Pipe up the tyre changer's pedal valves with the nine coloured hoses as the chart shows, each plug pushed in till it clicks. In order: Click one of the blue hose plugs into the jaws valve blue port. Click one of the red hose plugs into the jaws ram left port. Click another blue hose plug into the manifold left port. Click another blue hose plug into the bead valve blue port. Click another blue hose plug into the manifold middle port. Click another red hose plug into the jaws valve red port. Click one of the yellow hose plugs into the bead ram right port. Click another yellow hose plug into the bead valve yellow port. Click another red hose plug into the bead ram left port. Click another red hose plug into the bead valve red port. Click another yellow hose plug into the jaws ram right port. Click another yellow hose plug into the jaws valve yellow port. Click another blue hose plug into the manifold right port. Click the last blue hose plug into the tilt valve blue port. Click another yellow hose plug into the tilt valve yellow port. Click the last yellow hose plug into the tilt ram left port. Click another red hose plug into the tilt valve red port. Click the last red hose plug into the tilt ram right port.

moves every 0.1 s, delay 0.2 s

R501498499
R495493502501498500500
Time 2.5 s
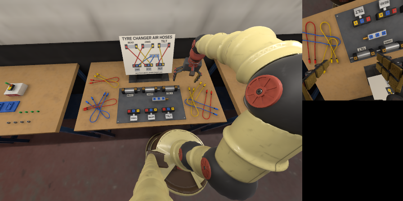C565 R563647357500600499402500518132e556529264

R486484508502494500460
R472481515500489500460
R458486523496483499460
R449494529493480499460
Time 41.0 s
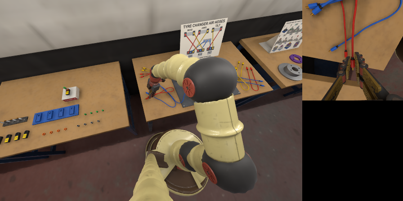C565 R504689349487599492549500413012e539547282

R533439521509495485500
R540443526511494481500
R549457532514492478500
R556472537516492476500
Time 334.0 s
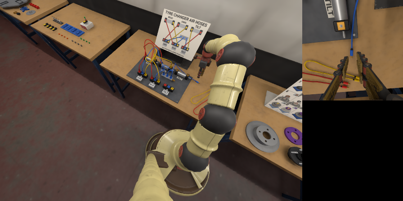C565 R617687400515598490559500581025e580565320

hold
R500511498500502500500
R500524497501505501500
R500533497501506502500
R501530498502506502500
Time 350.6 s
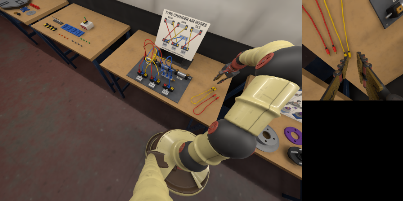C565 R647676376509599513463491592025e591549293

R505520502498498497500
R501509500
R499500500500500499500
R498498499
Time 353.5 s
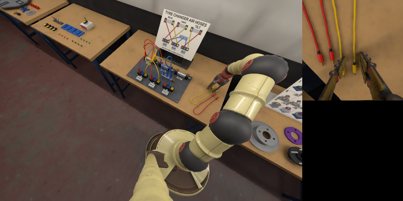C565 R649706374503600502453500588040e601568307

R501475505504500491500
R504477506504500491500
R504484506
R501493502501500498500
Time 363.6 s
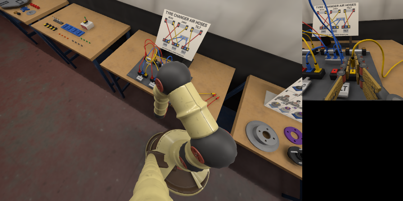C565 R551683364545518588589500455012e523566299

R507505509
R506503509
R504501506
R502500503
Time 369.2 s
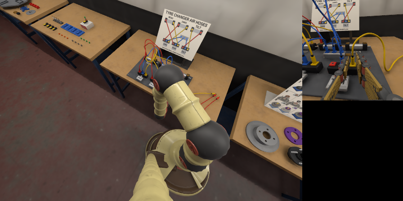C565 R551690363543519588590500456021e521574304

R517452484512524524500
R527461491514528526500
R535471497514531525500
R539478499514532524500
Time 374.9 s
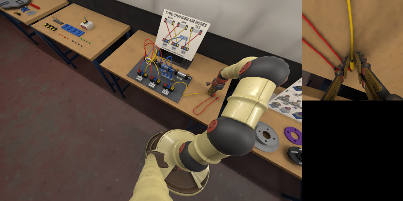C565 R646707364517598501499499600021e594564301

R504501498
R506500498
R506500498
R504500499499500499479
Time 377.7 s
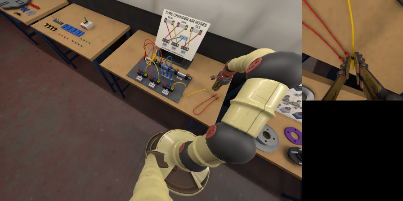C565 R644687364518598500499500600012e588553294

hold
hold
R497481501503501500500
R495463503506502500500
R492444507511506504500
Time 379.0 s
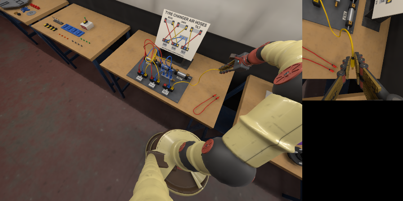C565 R633640376492589544532461586012e579536271

R444457527522503524500
R441463528522502525500
R440470528521502527500
R442493527518504529500
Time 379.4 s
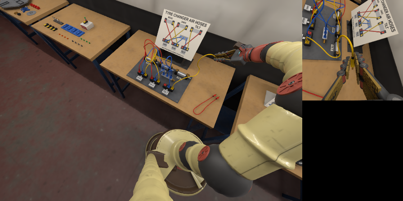C565 R613621387471567569551450570012e574534264

R445517526514506530500
R451538524510508530500
R457548522506509528500
R466557518504512525500
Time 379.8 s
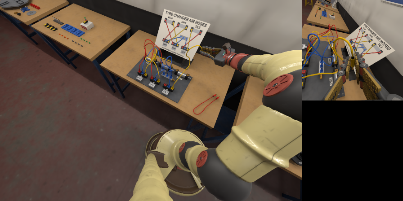C565 R591621398457536583573460556012e573537266

R474562517502515522500
R485565515501517517500
R492565514499516513500
R497558513498512508500
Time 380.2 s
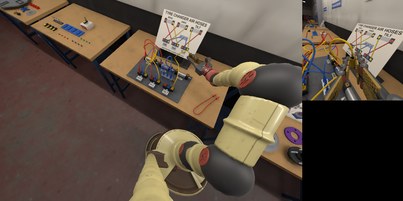C565 R578643406463518591590485540012e575549279

R498550512497508505500
R498538511497504503500
R498529509
R499516505
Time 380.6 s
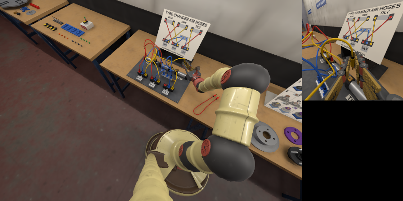C565 R577666411474517595596496527012e576563293

hold
hold
hold
hold
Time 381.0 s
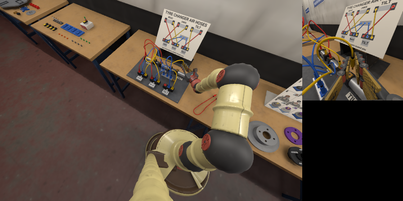C565 R576672413475518595596497526012e576568298

R500499500
hold
R501499500
R501499500
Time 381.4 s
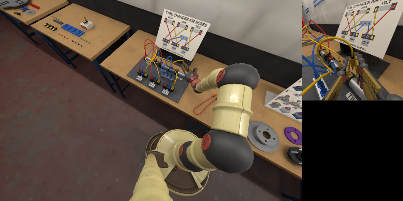C565 R576672414475518595596497526012e576568298

hold
hold
hold
hold
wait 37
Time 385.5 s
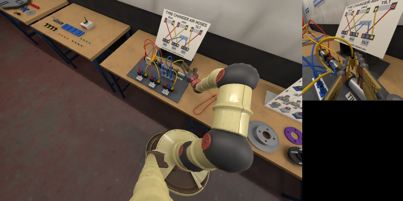C565 R577672414475518595596497526012e576568299

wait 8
R495511499
R490523500
R489529501
R492522504
R495514507
R497509509
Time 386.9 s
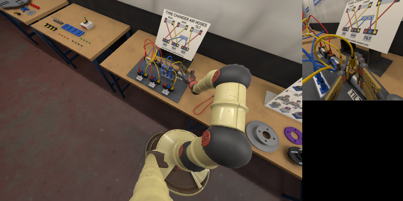C565 R574680415475518595596497526012e576574303

R497505510
R497503509
R498501506
R500500503
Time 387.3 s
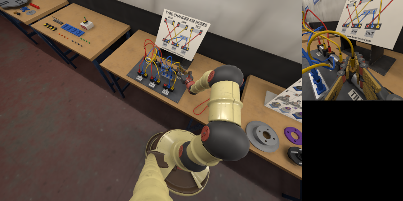C565 R572685418475518595596497526012e576579307

hold
hold
hold
hold
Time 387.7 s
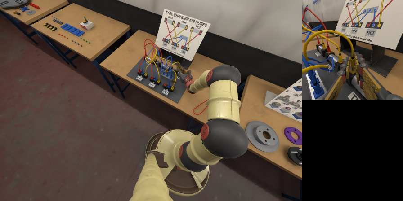C565 R571686420475518595596497526012e575580308

hold
R501498498
hold
hold
R500498498
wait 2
R500499499
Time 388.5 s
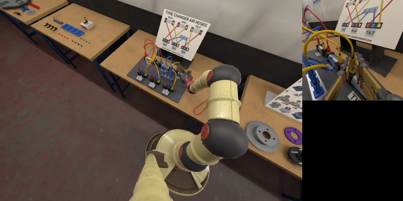C565 R571686420475518595596497526012e575580308

R500501500
R500502500
R500502499
R500501498
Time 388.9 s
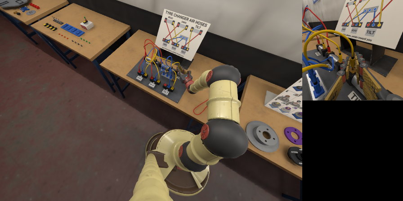C565 R571686420475518595596497526012e575580308

R500501498
R500501499
hold
hold
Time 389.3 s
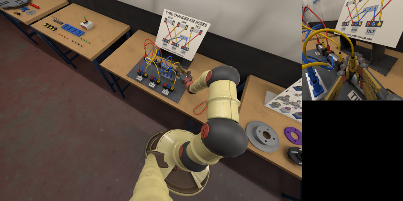C565 R571687420475518595597497526012e575581309

hold
R500503499
R500508499
R500511499
R500512498
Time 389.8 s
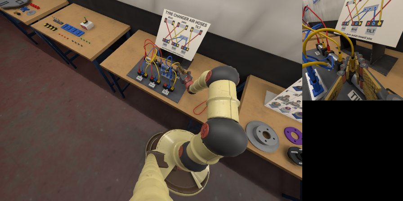C565 R571688421475518595596497526012e576582310

R500511498
hold
hold
R500503498
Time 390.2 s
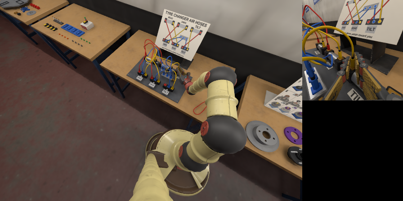C565 R571690421475516595596497526012e576585312

R500499498
R500498498
R500497498
hold
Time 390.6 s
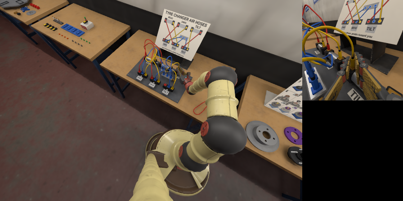C565 R571690421475517595596497526012e576584311

hold
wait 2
R500498499500500500514
R500498499500500500509
hold
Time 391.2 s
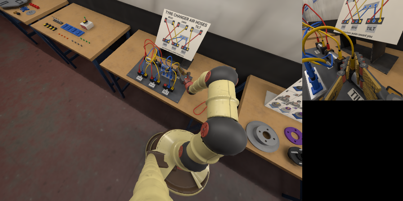C565 R571690420475518595597497526012e576583310

hold
hold
hold
R501499498
R503497492
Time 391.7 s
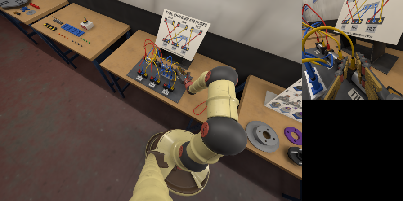C565 R571690420475518595596497526021e576583310

R505495484
R508489474499500500500
R511483465497499498504
R519473457496492493500
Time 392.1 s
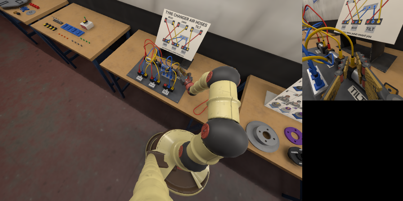C565 R572689416475518595597497526021e576582308

R527467453494484487500
R537466454493477479500
R544471457492475473500
R549478460492475469500
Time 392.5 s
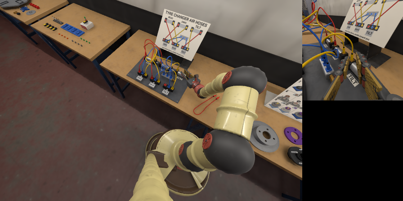C565 R580679400466528590591487539021e582569296

R550483463491476468500
R548486466490477467500
R546487469489478466500
R543489470489479466500
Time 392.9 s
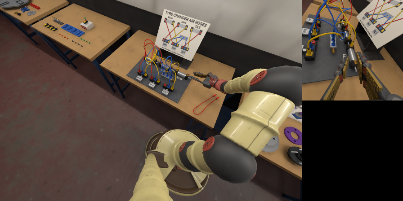C565 R598671384455554572562461568025e587555283

R542491472488480466500
R543496473487480467500
R545500474487480467500
R546506475486480468500
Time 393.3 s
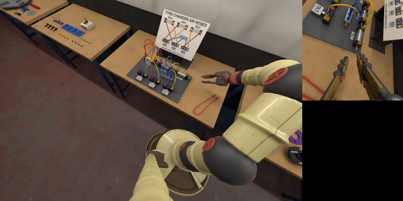C565 R616668373469581550519453586025e586545276

R545509477485479469500
R543512479484479470500
R540516481484479472500
R533523484486482478500
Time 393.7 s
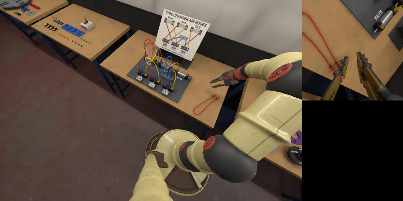C565 R634671363495596528476471593025e584542277

R526529487488487485500
R516531492491493493500
R509527496494497498500
R503516498
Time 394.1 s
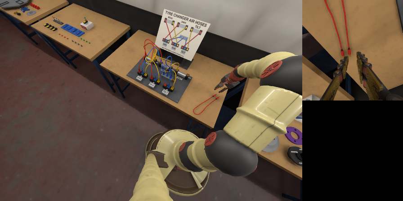C565 R647681357515598512452497588025e587546282

R500505498
hold
hold
hold
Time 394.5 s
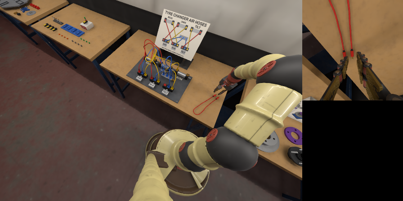C565 R648688356515598509451500587025e589550286

hold
hold
R498499500
hold
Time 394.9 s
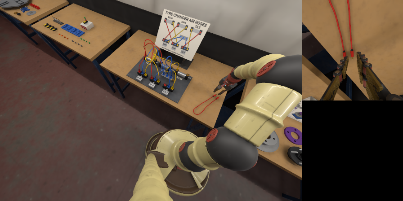C565 R648688356516598509451500587025e590550287

hold
hold
R501511500
R503524500500499500500
R503533499500498500500
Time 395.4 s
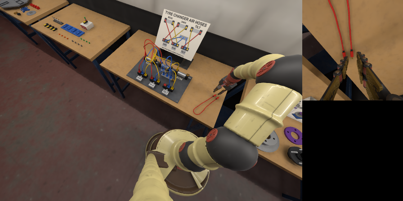C565 R648688356516598509451500587025e590550287

R504530499500498500500
R502524499
R501519499
R499514499
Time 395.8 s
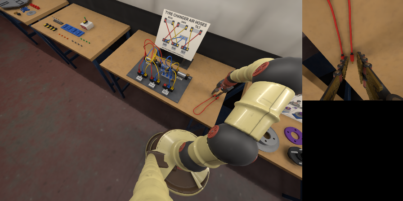C565 R649699356515598509449500586025e594556291

R499511499
R499505500
hold
hold
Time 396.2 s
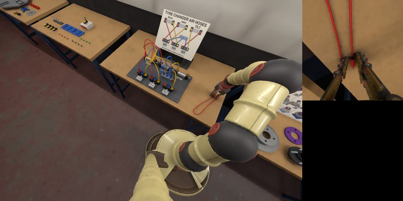C565 R650706356515598509449500586025e596560294

hold
hold
R499500499500500500475
hold
hold
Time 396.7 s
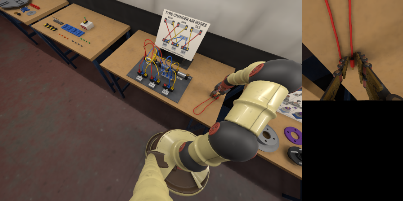C565 R650707357515598509449500586025e597560295

hold
hold
hold
hold
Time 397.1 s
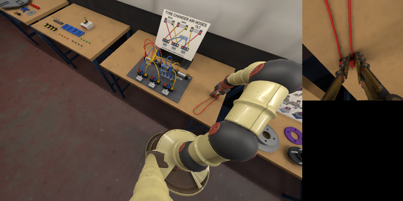C565 R650707357515599509449500586014e597560294

hold
hold
R499496499
R499491499
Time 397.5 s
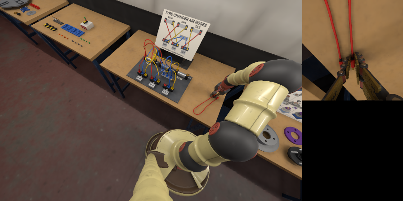C565 R650707357515598509449500586012e597560294

R499483499
R499476499
R498470498
R497467498
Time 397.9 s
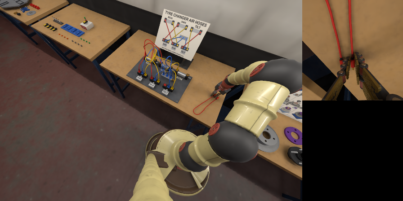C565 R649704356515598509449500586012e596559293

R497466498
R497469498
R497480498
R498491499
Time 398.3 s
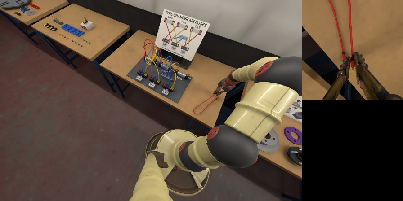C565 R649694356515598509449500586012e592552288

hold
hold
hold
hold
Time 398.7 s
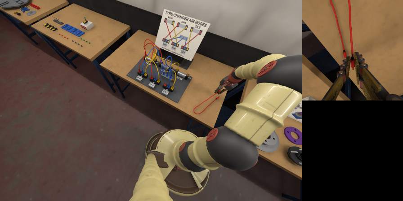C565 R649687356515598509449500586012e591550287

hold
R498497498
hold
hold
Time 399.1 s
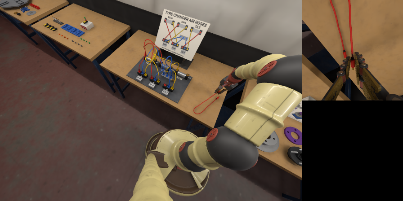C565 R649687356515598509449500586012e590550287

hold
hold
hold
hold
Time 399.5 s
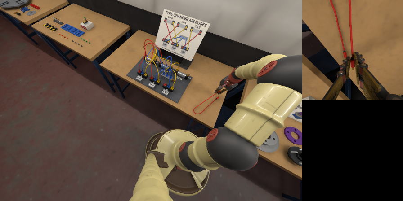C565 R648687356515598509449500586012e590550286

R496482500501497498500
R491465501501494495500
R483448504499486491500
R474444505494477488500
R469442509490470485500
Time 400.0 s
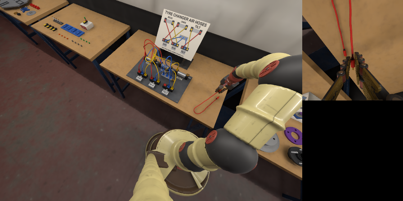C565 R647684356516598510447500585012e586546283

R465447509486466483500
R461455507484465482500
R456464503482465482500
R451477498481465483500
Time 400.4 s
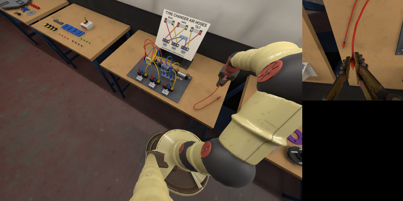C565 R636660359533594509421522557012e573537275

R448486495480465483500
R446494493479466483500
R446496493480467483500
R447498493481467483500
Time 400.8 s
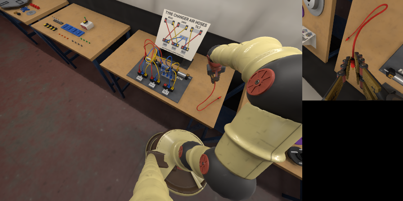C565 R618649360551586507414551505012e561533268

R449498492482467482500
R451498492483467481500
R452498493484468480500
R453499494485468480500
